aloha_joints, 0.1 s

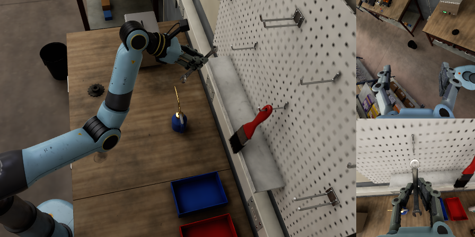R joints 64 16 85 -22 -99 -158, 651 -488 665, 59 -60 -54, -72 -69 -2, 13. L joints 52 124 114 -66 95 -5, 256 496 815, 60 23 -77, -20 -89 -42, 104. Torso joints 703. Camera 53 -756 1344, 47 26 -84, 53 -84 4
[0.907, 2.162, 1.988, -1.156, 1.652, -0.090, 1.00, 1.121, 0.278, 1.492, -0.383, -1.728, -2.763, 0.13, 0.703]

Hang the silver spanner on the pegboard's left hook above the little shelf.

[0.907, 2.162, 1.987, -1.156, 1.652, -0.090, 1.00, 1.136, 0.274, 1.473, -0.391, -1.716, -2.817, 0.00, 0.703]
